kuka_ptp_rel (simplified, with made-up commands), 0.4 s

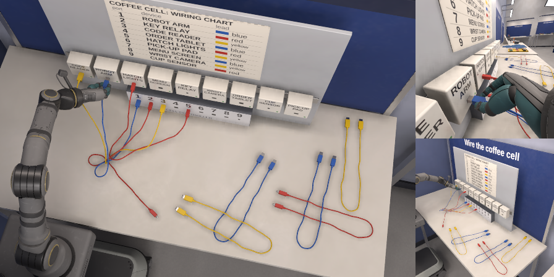R joints 3 28 17 92 101 -55 -13, 633 -37 191, 75 -5 -66, -6 -100 1, 4, tips 13 27 105, 14 49 106, 6 38 53. Torso joints 507. Base. Camera -84 -544 1755, 36 8 -93, 21 -98 0

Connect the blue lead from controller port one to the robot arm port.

PTP_REL {A1 -0.15, A2 0.80, A3 0.00, A4 -1.25, A5 0.26, A6 -0.38, A7 0.07}
GRIP(0.0)
